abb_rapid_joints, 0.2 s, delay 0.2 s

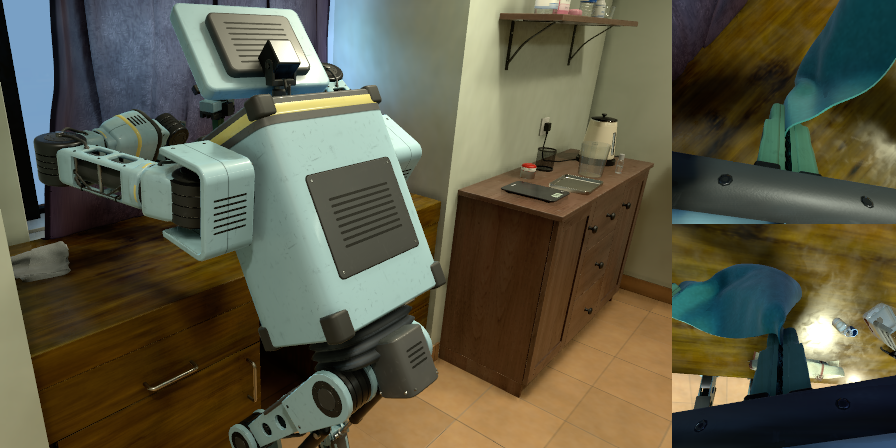R joints 148 24 -102 78 109 -95 31, 579 -147 1068, 8 -6 -99, 36 -93 9, 2. L joints 125 25 -90 103 66 -62 25, 583 -12 972, 51 -39 -76, -80 -55 -26, 2. Torso joints 365. Base. Camera -731 745 1399, 63 -69 -36, -73 -69 4
T_ROB_R: MoveAbsJ [147.8,23.9,-102.2,78.3,108.8,-94.5,30.6], vmax, fine, tool0;
T_ROB_R: g_MoveTo 1.9;
T_ROB_L: MoveAbsJ [125.1,24.7,-90.0,103.0,66.2,-61.8,24.7], vmax, fine, tool0;
T_ROB_L: g_MoveTo 1.9;
Set_torso [364.8];
Set_base [0.0,0.0,0.0];

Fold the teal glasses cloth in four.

T_ROB_R: MoveAbsJ [146.7,23.9,-101.9,80.4,106.8,-92.6,18.3], vmax, fine, tool0;
T_ROB_R: g_MoveTo 0.0;
T_ROB_L: MoveAbsJ [128.1,24.9,-89.7,99.2,76.9,-66.6,11.4], vmax, fine, tool0;
T_ROB_L: g_MoveTo 0.0;
Set_torso [366.1];
Set_base [0.0,0.1,0.0];
